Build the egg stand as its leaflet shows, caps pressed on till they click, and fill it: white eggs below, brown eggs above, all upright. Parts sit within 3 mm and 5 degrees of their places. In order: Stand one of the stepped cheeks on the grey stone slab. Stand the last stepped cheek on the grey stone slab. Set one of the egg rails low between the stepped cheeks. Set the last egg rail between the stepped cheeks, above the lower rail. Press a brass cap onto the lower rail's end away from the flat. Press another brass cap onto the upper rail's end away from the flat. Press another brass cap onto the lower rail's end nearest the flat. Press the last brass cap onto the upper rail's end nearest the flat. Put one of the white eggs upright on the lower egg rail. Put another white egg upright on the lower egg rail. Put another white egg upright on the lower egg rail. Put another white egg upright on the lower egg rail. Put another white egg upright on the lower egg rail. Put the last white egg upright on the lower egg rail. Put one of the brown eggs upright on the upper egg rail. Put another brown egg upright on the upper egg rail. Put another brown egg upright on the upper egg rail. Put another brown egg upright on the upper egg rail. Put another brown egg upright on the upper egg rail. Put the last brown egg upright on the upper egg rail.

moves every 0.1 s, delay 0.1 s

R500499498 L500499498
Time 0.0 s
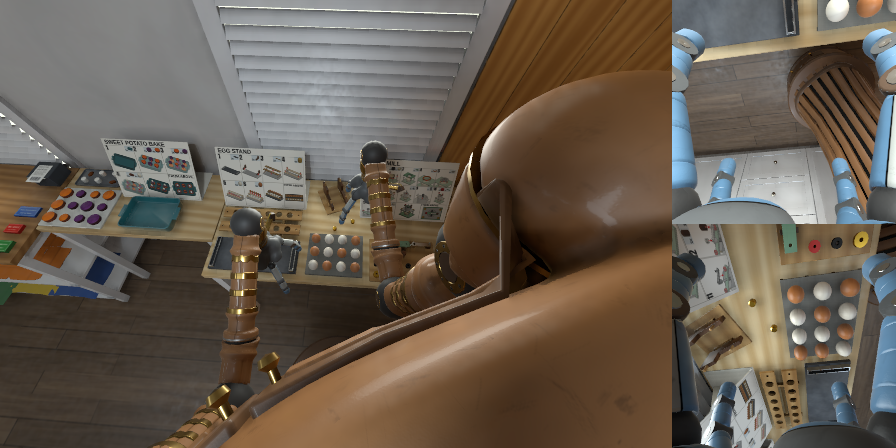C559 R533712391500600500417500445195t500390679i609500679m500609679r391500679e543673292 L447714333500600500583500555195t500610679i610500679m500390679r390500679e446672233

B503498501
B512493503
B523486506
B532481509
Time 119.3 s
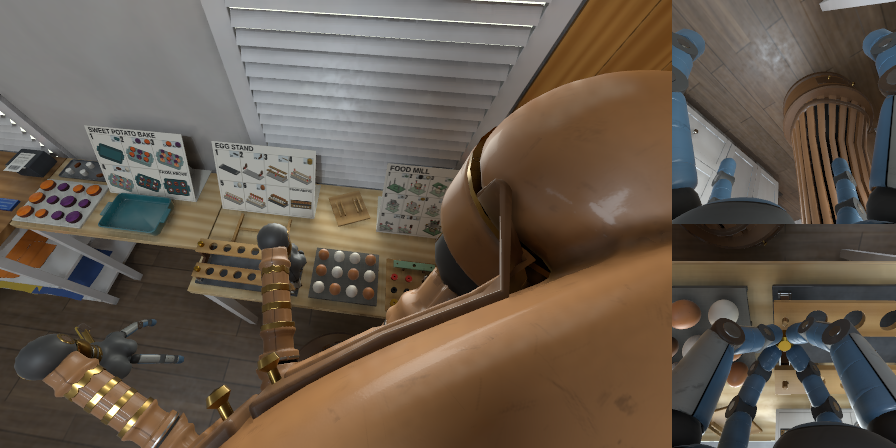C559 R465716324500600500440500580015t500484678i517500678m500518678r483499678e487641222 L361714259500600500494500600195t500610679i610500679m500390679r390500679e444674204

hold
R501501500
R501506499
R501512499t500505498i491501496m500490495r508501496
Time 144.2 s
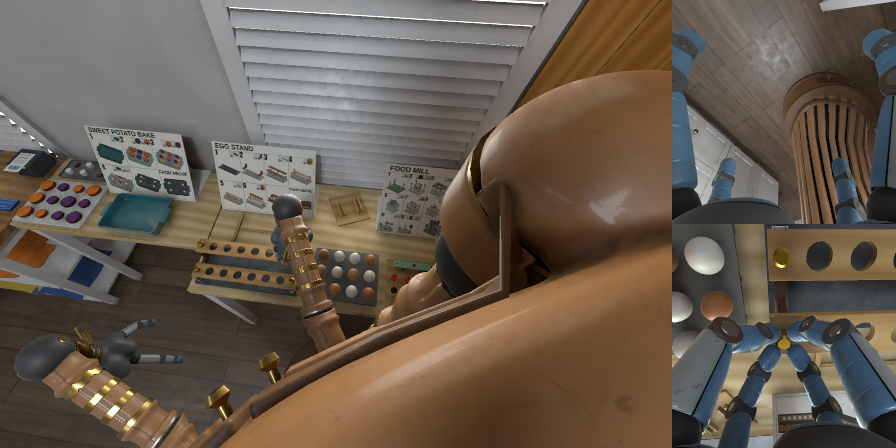C559 R467716344494600497440498580019t500481679i519499680m500519679r481500679e508664251 L361714258500600500494500600195t500610679i610500679m500390679r390500679e444674204

Rt500493500i507500499m500506500r493500500
Rt500495501r495500501
Re491496497
Ri501501501e481490492
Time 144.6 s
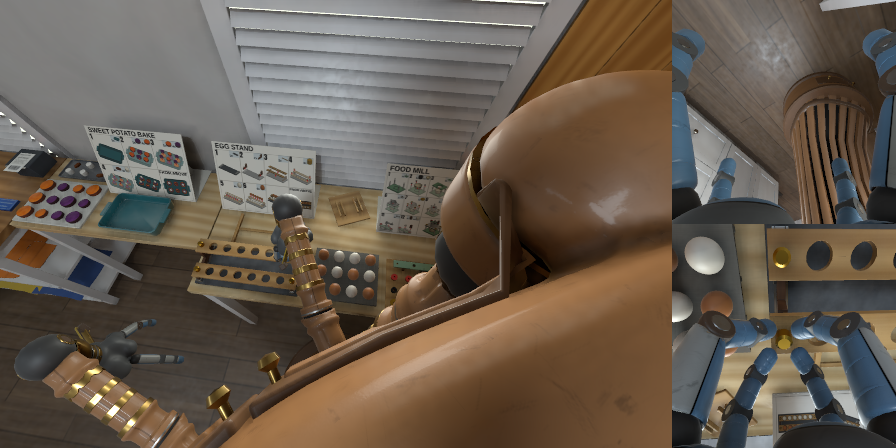C559 R467716344494600497440498580031t500475679i525499678m500525679r475500678e508664251 L361714258500600500494500600195t500610679i610500679m500390679r390500679e444674204

Re476487491
Re475486491
Re475485492
Re475484492
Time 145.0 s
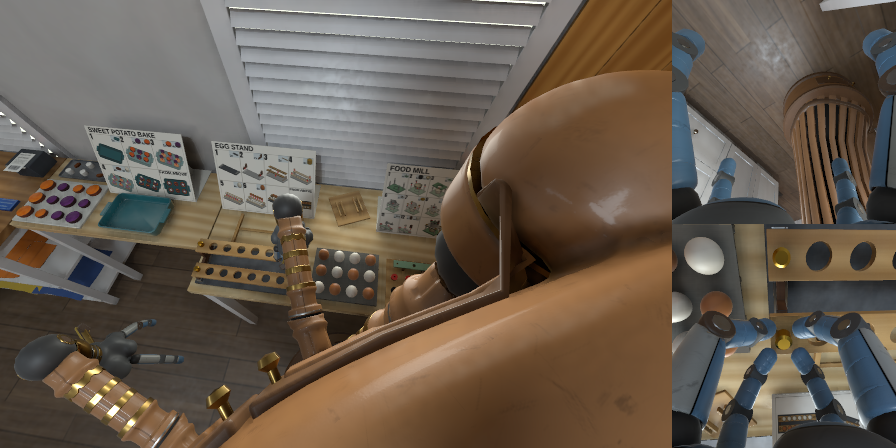C559 R467716344493600497440498580031t500474679i526500679m500525679r475500679e499659247 L361714259500600500494500600195t500610679i610500679m500390679r390500679e444674204

Re475483493
Re475483494
Re475482495
Re475481496
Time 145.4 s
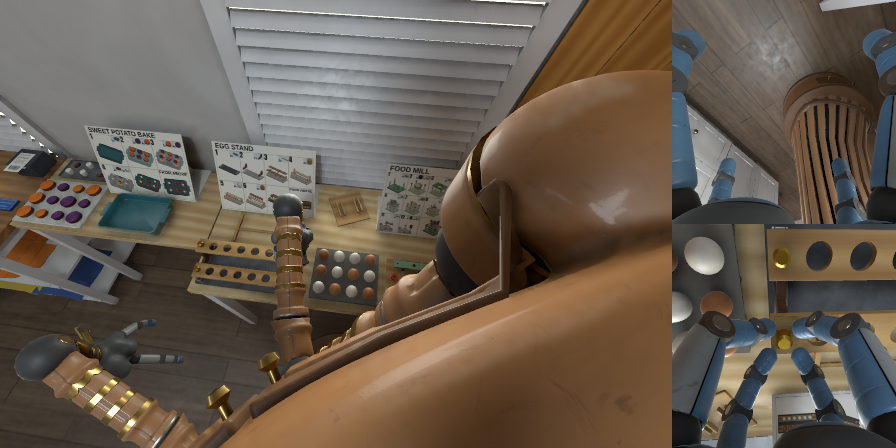C559 R467716344493600497440498580031t500474679i526500679m500525679r475500679e488652244 L361714259500600500494500600195t500610679i610500679m500390679r390500679e444674204

Re475480497
Re476479498
R501495499t500496500i504500500m500505500r495500500e479481499
R502486498t500490500i509500500m500510500r490500500e487487498
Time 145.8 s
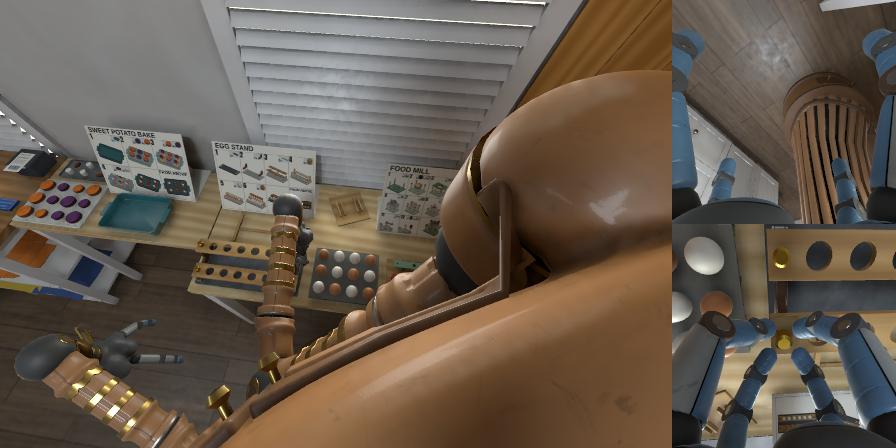C559 R467716344493600497440498580032t500474679i526500679m500526679r474500679e477643243 L361714259500600500494500600195t500610679i610500679m500390679r390500679e444674204

R507480493501500501500t500491500
R517485482503500502500i506500500
R526496471504500501500e515496465
R531508464502500499500e518494461
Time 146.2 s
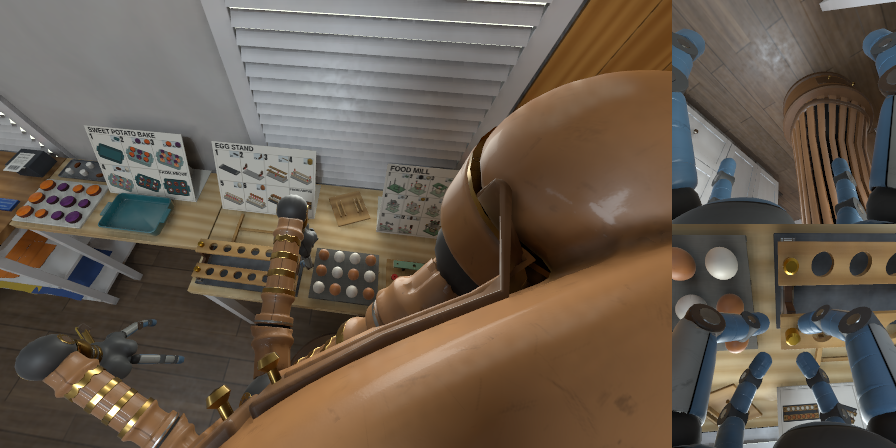C559 R472710339492600500440495580050t500465679i534500679m500535679r465500679e476639237 L361714258501600500494500600195t500610679i610500679m500390679r390500679e445674204

R531518462501500496500e520494463
R529525466500500495500e518494468
R525528473499500495500e510493479
R516525484498500496500e509500491
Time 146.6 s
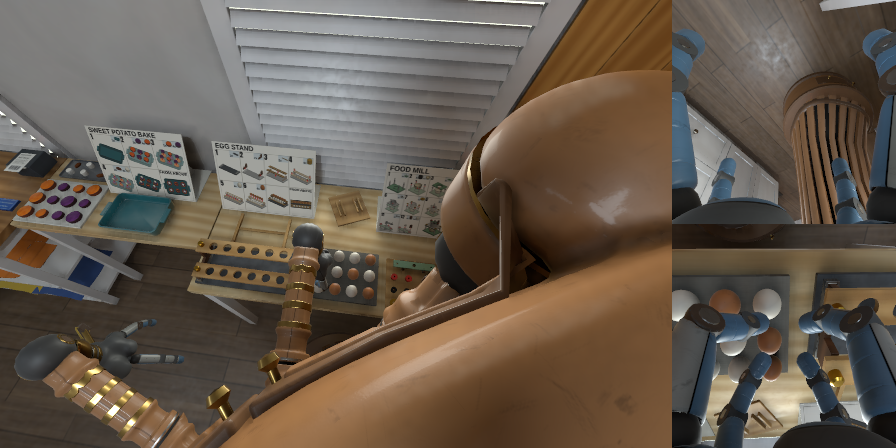C559 R484718324496600502440496580051t500465679i535500679m500535679r465500679e484637221 L361714259501600500494500600195t500610679i610500679m500390679r390500679e444674205

R507519493498500497500
R504509498
hold
hold
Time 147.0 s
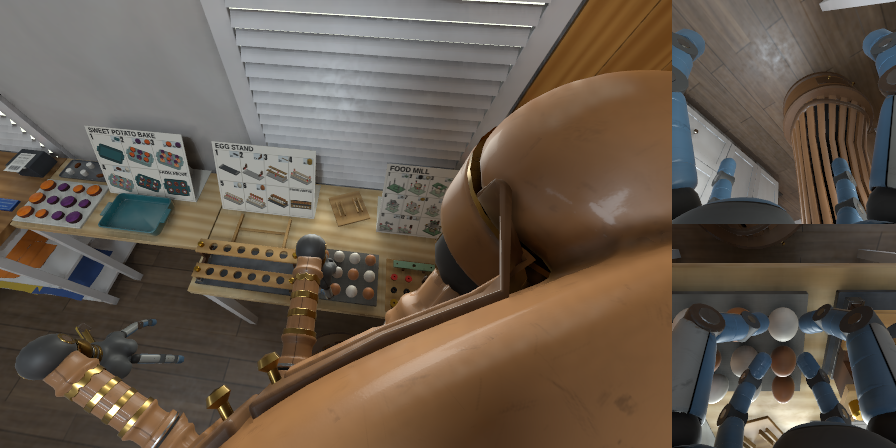C559 R488725321500600500440500580051t500465679i535500679m500535679r465500679e487637218 L361715259500600500494500600195t500610679i610500679m500390679r390500679e444674204

hold
R501507500
R502515500
R503518500
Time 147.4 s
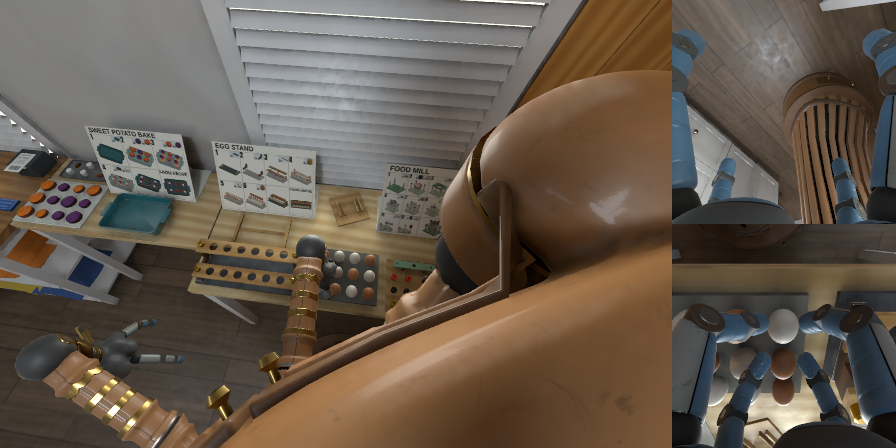C559 R488727321500600500440500580051t500465679i535500679m500535679r465500679e487638219 L361715259500600500494500600195t500610679i610500679m500390679r390500679e444674204

R502518499
R501514499500500500500
R501510499e498501503
R501506500
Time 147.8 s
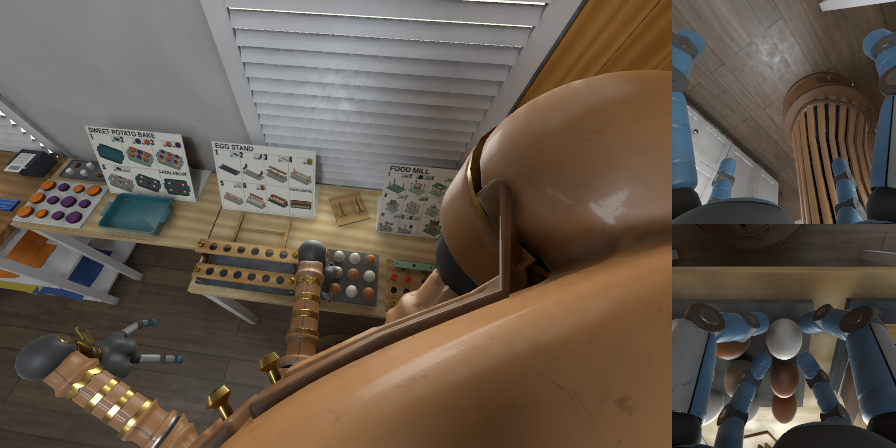C559 R488735321500600500440500580051t500465679i535500679m500535679r465500679e489640220 L361714259500600500494500600195t500610679i610500679m500390679r390500679e444674204

hold
hold
hold
Rt500506500i494500500m500495500r505500500
Rt500511500i488500500m500489500r511500500
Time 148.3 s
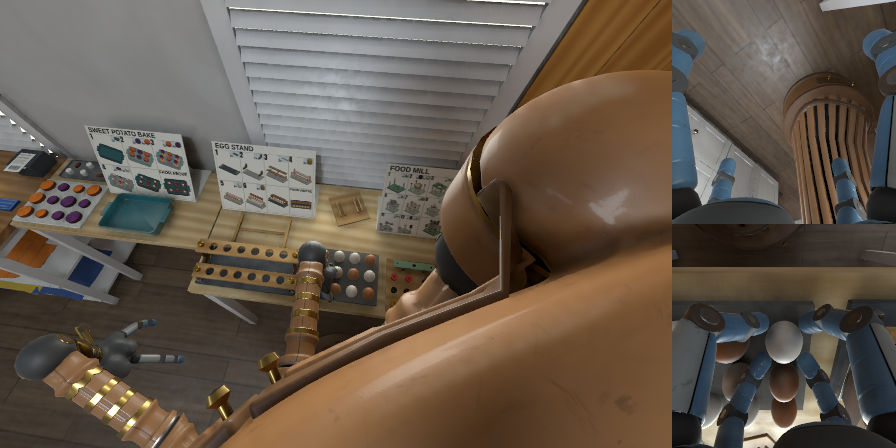C559 R488736321500600500440500580051t500465679i535500679m500535679r465500679e488640220 L361714259500600500494500600195t500610679i610500679m500390679r390500679e444674204

Rt500511500m500488500r512500500
Rt500502498i495500497m500496498r504500498
Rt500504496i492500494m500494495r506500495
Rt500506495i490500493m500492494r508500494
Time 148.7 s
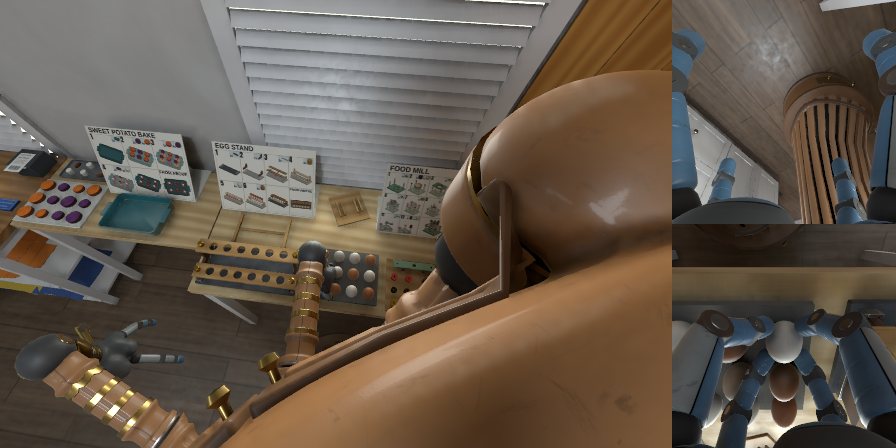C559 R488735321500600500440500580038t500471679i529500680m500529679r471500679e488640220 L361714259500600500494500600195t500610679i610500679m500390679r390500679e444674204

R501496500t500505498i493500497m500494497r506500497
R501488500t500505498i492499497m500494497r507500497
R502481500t500506498i491499496m500492497r508500497
R502477500t500507497i489499495m500491496r509500496
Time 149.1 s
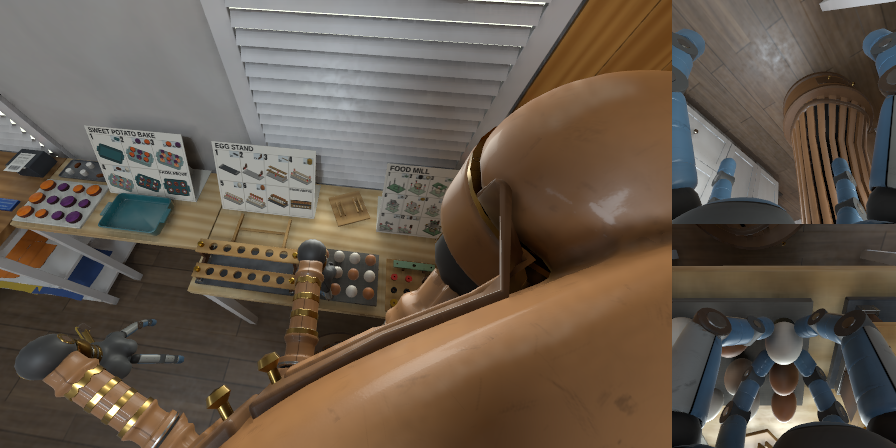C559 R488732321500600500440500580038t500471678i529500678m500529678r471500678e488639220 L361714259500600500494500600195t500610679i610500679m500390679r390500679e444674204

R501478500e494495499
R501481500
R501487501
hold
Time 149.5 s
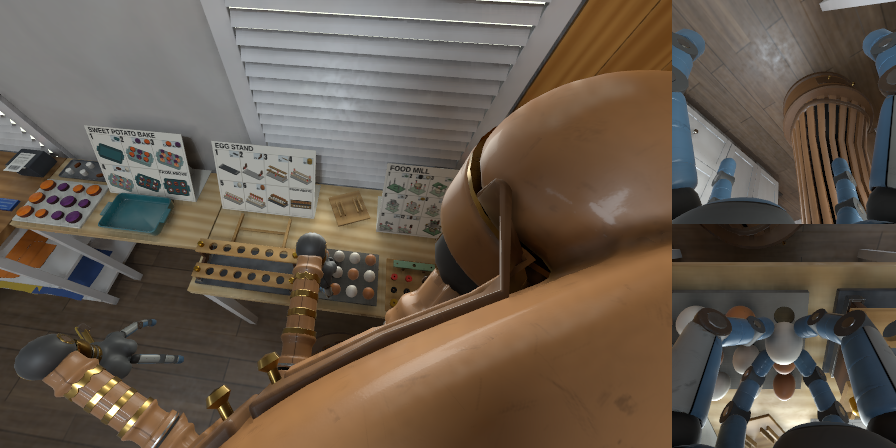C559 R488723321500600500440500580037t500472678i528500678m500529678r471500678e486637218 L361714259500600500494500600195t500610679i610500679m500390679r390500679e444674204

hold
hold
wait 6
R496490500
R487481502
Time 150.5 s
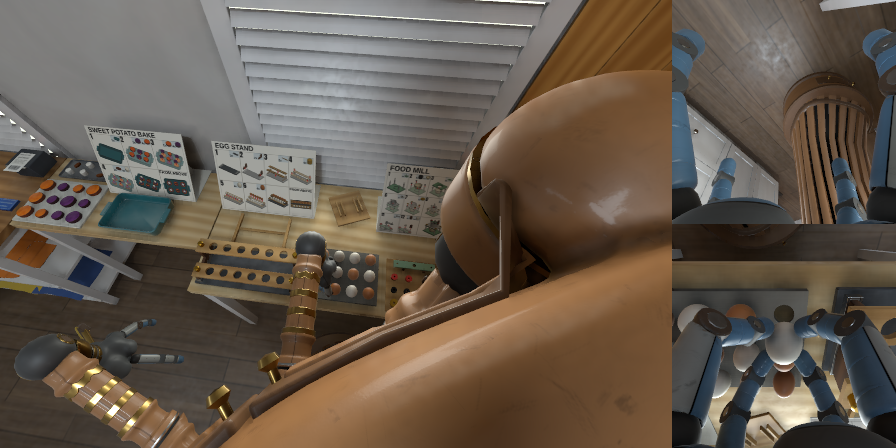C559 R488723321500600500440500580037t500472678i528500678m500529678r471500678e486637218 L361714259500600500494500600195t500610679i610500679m500390679r390500679e444674204

R472481504501500501500m501491497r509499496e488491502
R458485505501500502500e495498504
R450488506501500502500e502507508
R449492507
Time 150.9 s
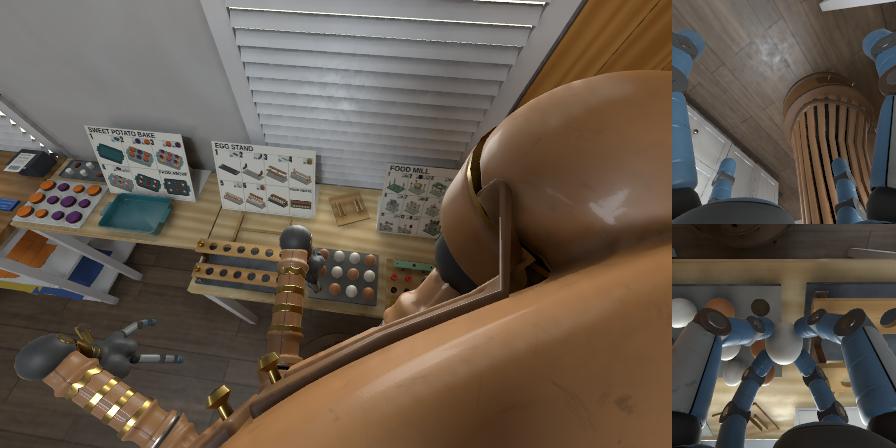C559 R476715323499600501440498580037t500472678i528500678m500528678r471500678e483635219 L361714259500600500494500600195t500610679i610500679m500390679r390500679e444674204

R449496507
R449499507
R448500506500500501500
R448501505e478490517
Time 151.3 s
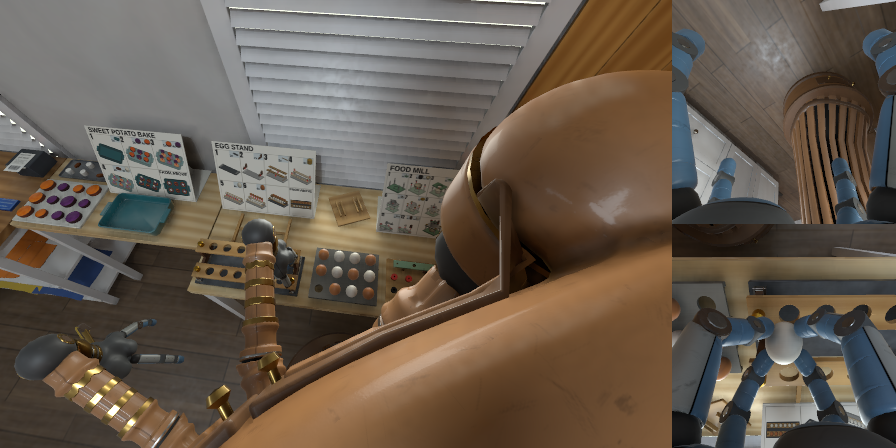C559 R452713326499600501440498580037t500472678i528500678m500528678r471500678e479635225 L361714259500600500494500600195t500610679i610500679m500390679r390500679e444674204

R448502505500500501500e484497521
R448503505500500500500e490505525
R449504505e486500525
R449505505500500501500
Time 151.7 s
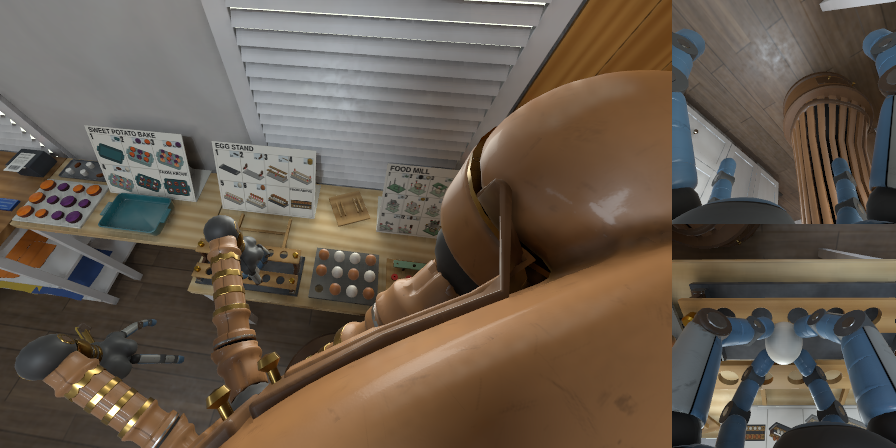C559 R429714329500600500440500580037t500472678i528500678m500528678r471500678e472634234 L361714259500600500494500600195t500610679i610500679m500390679r390500679e445674204

R449505505
R453505506500500501500i490498496m501491496
R463505505
R476506504
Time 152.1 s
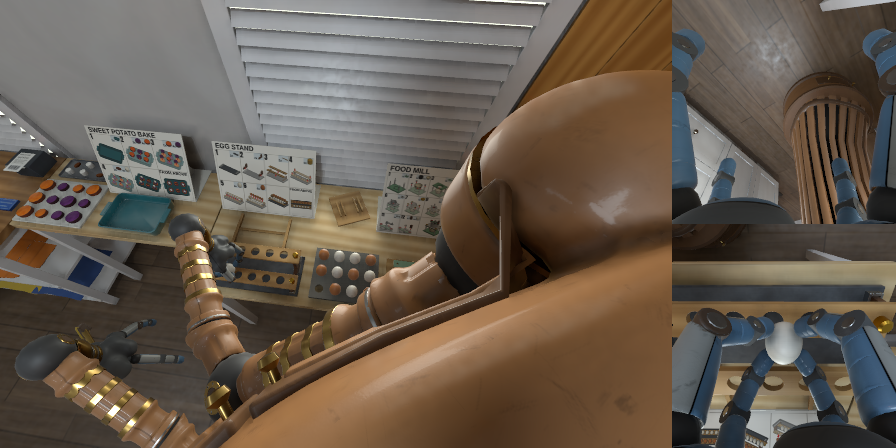C559 R406717332501600500440501580037t500472678i528500678m500528678r471500678e463629246 L361714259500600500494500600195t500610679i610500679m500390679r390500679e445674204

R489503501
hold
hold
hold
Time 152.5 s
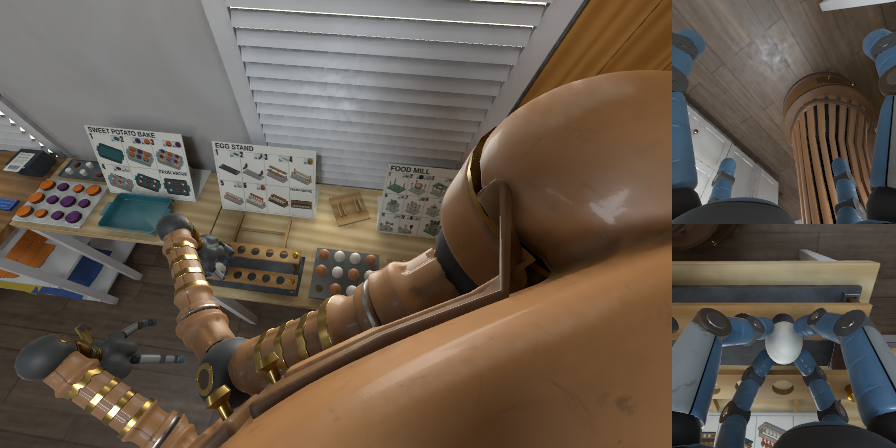C559 R399719333501600500440500580037t500472678i528499678m501528678r472500678e460628250 L361714258500600500494500600195t500610679i610500679m500390679r390500679e445674204

hold
R501500500e506510506
Re513519509
Re515522511
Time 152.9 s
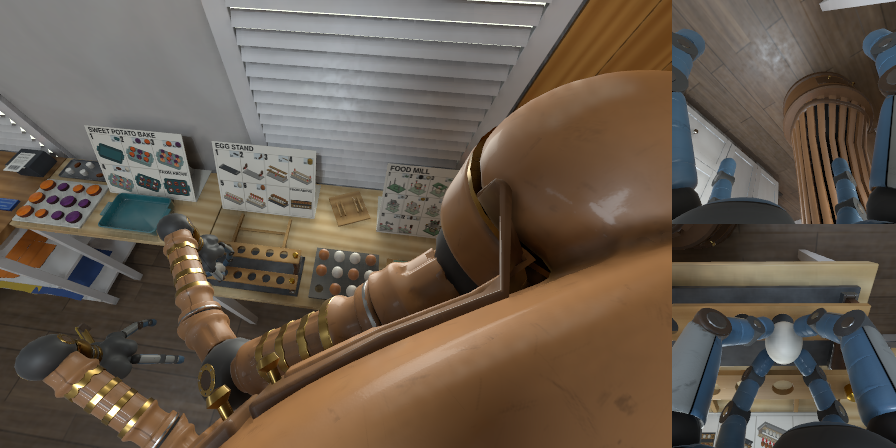C559 R399719333500600500440500580037t500472678i528499678m501528678r472500678e461630251 L361714259501600500494500600195t500610679i610500679m500390679r390500679e445674204

Re515521512
Re514520513
Re514518514
Re514517515
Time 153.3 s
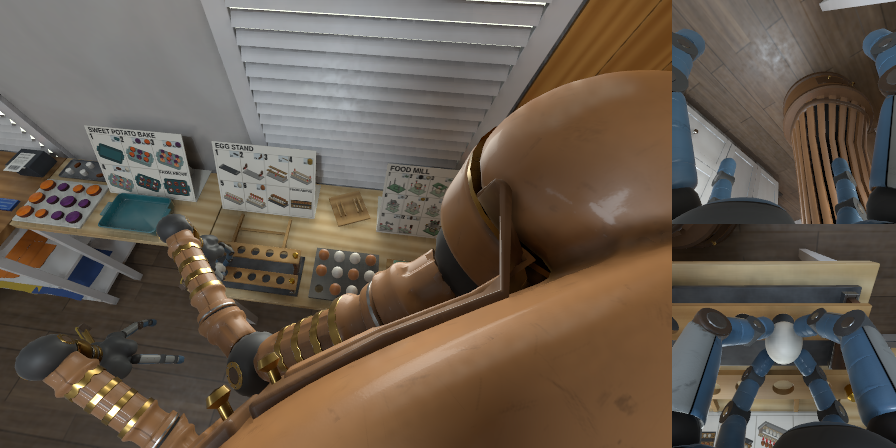C559 R399719333500600500440500580037t500472678i528499678m501528678r472500678e468639255 L361714259500600500494500600195t500610679i610500679m500390679r390500679e445674204

Re513516516
Re512515516
Re509511514
Ri490500496r508499497
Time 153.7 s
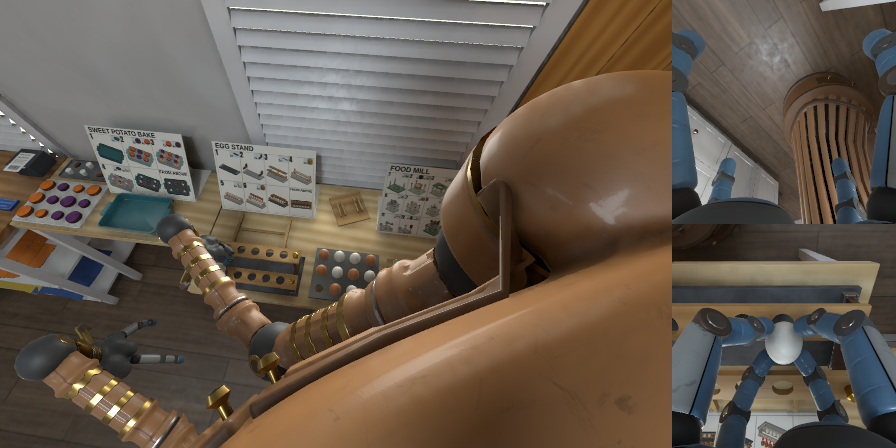C559 R399719333500600500440500580037t500472678i528499678m501528678r472500678e475647261 L361714258501600500494500600195t500610679i610500679m500390679r390500679e445674204

hold
hold
R502507500e496496499
R502515500e494494497
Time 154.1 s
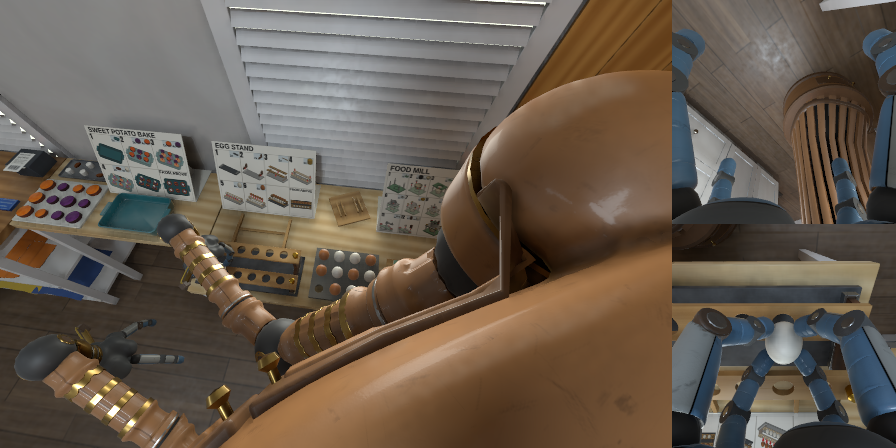C559 R399719333500600500440500580037t500472678i528500679m501528678r472500678e476648262 L361714258500600500494500600195t500610679i610500679m500390679r390500679e445674204

R502515500e494494497
R502510499e495496498
R501504499e496497500
hold
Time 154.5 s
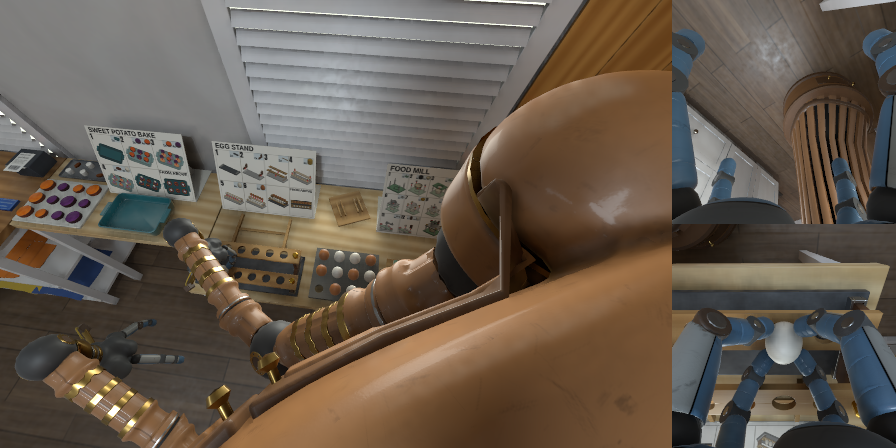C559 R400725333500600500440500580037t500471678i528500679m501528678r472499678e475646261 L361714258500600500494500600195t500610679i610500679m500390679r390500679e445674204

hold
R501502500t500506497i492500496m500494497r506499497
Rt500502499i497500499m500498499r502500499
Rt500499500i501500500m500501500r499500500
R502502500t500499500i502500500m500501500r499500500
Rt500498500i502500500m500502500r498500500
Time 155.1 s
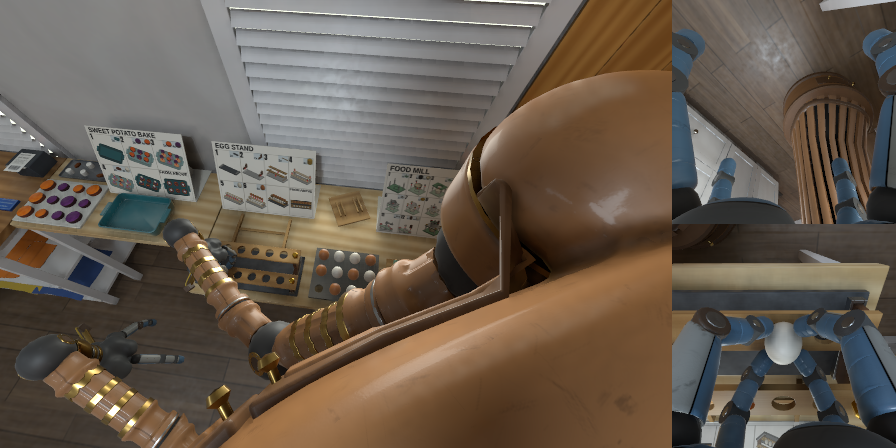C559 R399725333500600500440500580039t500470678i529499678m500529678r470499678e474646261 L361714259500600500494500600195t500610679i610500679m500390679r390500679e444674204

Rt500498500i502500500m500503500r498500500
Rt500497500i504500500m500504500r496500500
Ri503500500m500503500r498500500
R501490500t500498500i503500500r498500500e494495497
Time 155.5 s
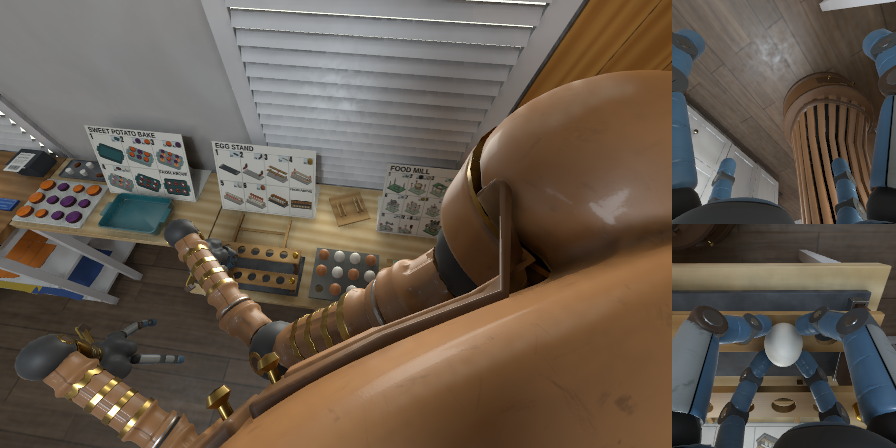C559 R400726333500600500440500580045t500468679i532499679m500532678r468499678e475646260 L361714258500600500494500600195t500610679i610500679m500390679r390500679e445674204

R501479501m500502500e489488491
R507467501501500502500t500499500m500502501r498501501e494491486
R517460502501500503500
R535464505501500503500
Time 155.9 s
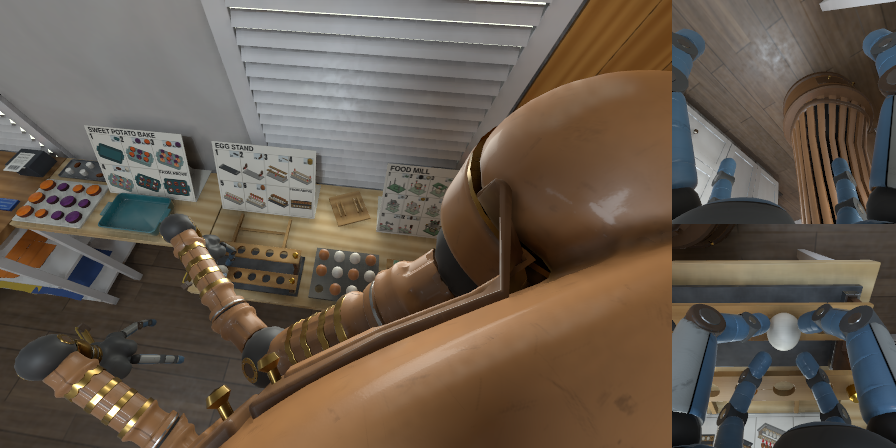C559 R401718333498600501440499580049t500466679i535499679m500534678r466499678e473643256 L361714258501600500494500600195t500610679i610500679m500390679r390500679e445674204

R551474508501500502500
R559486510501500501500i501501500
R561496510501500500500
R562502510e536524500
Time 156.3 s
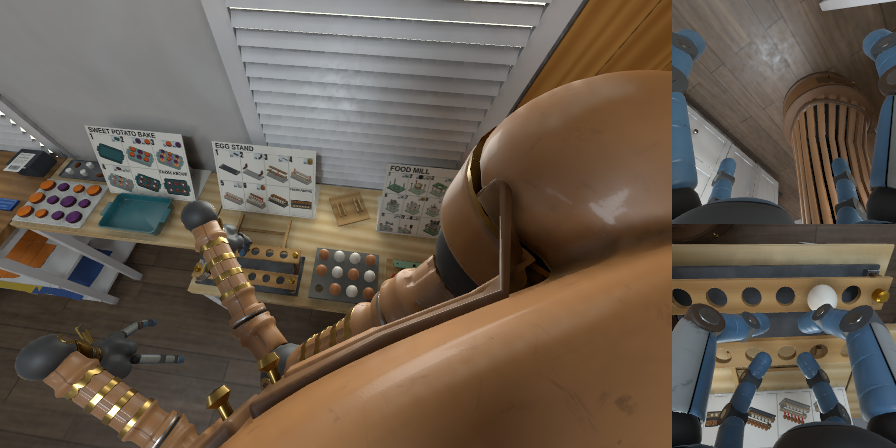C559 R419706336494600503440494580050t500465679i535500679m500535679r465500679e483650249 L361714259501600500494500600195t500610679i610500679m500390679r390500679e445674204

R563504510500500499500
R563506511500500499500
R562507511500500499500
R562507510
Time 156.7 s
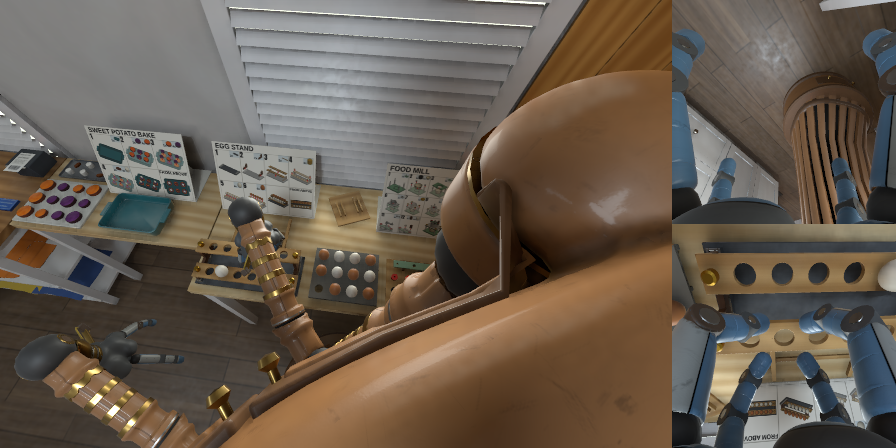C559 R446707341493600504440492580050t500465679i536500679m500535679r465500679e499660248 L361714259501600500494500600195t500610679i610500679m500390679r390500679e444674204

R563506509500500498500e525509497
R562506510e518506496
R561506511500500497500e514505499
R561508511499500497500e512504501
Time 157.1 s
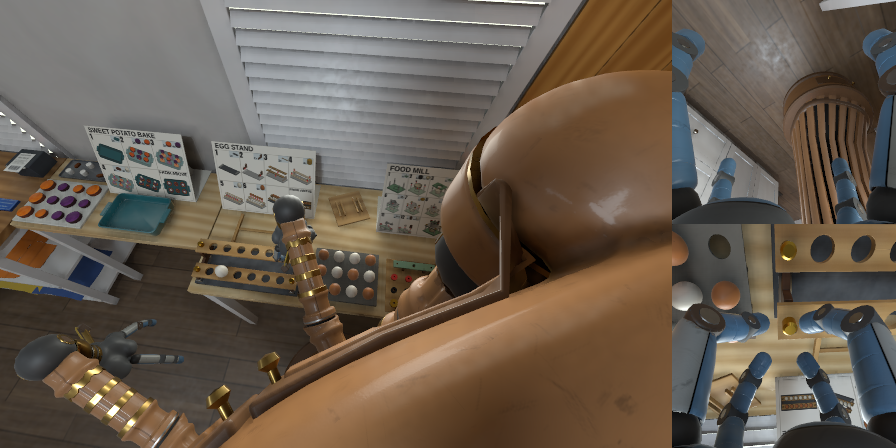C559 R472710345493600505440492579050t500465679i536500679m500535679r465500679e511664246 L361714259501600500494500600195t500610679i610500679m500390679r390500679e444674204

R561511510499501497500e509503503
R556516509499501497500e508504503
R549520508498500497500e506504505
R534522506497500497500
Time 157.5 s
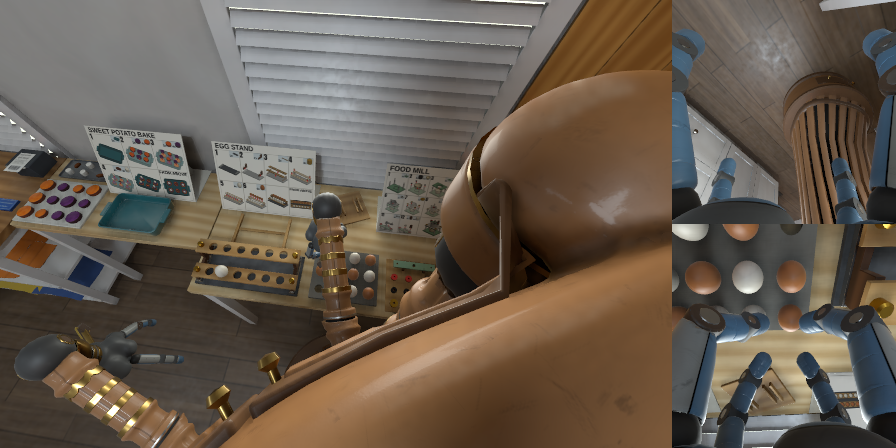C559 R498715349496600504440494580050t500465679i536500679m500535679r465500679e515665245 L361714259501600500494500600195t500610679i610500679m500390679r390500679e444674204

R519521504497500497500
R508515501498500498500
hold
hold
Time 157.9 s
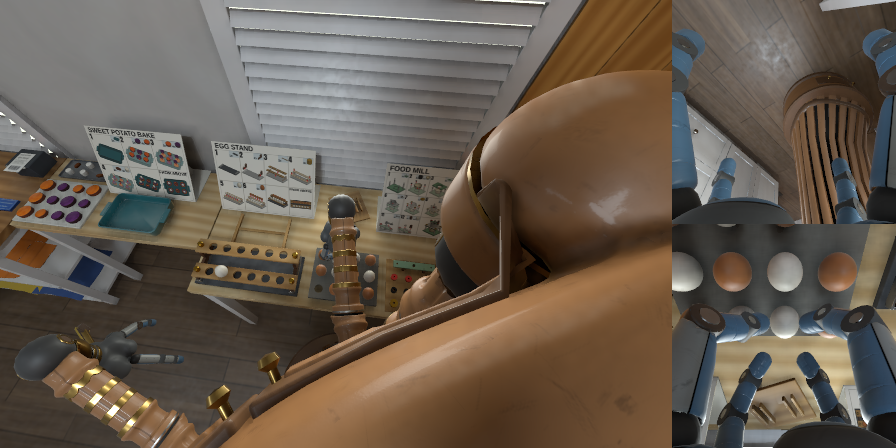C559 R508723350500600500440500580050t500465679i536500679m500535679r465500679e517667248 L361714258500600500494500600195t500610679i610500679m500390679r390500679e444674204

hold
hold
hold
Re510503504
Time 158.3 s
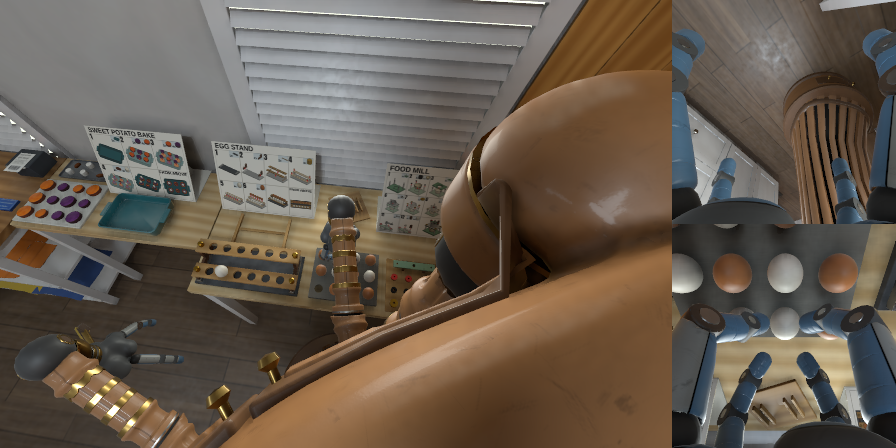C559 R508723351500600500440500580050t500465679i536500679m500535679r465500679e517667248 L361714259500600500494500600195t500610679i610500679m500390679r390500679e444674204

Re518506505
Re519506506
Re518505506
Re518505506
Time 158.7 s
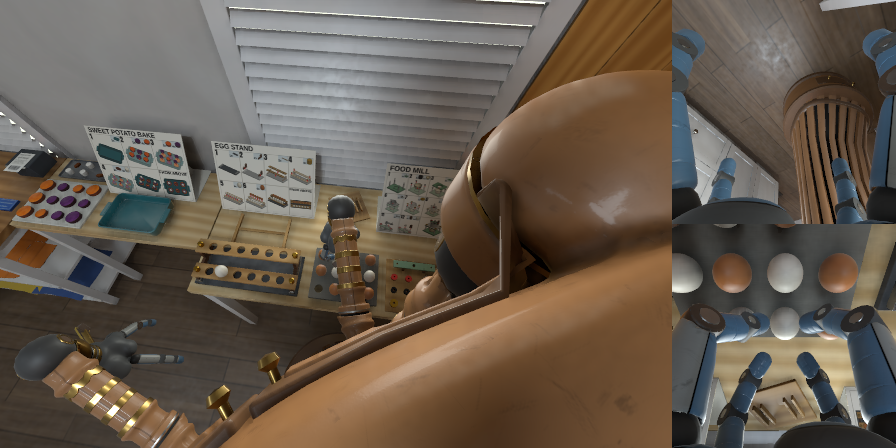C559 R508723350500600500440500580050t500465679i536500679m500535679r465500679e522668248 L361714258501600500494500600195t500610679i610500679m500390679r390500679e444674204

Re517505506
Re515504507
Re515503507
Re516503507
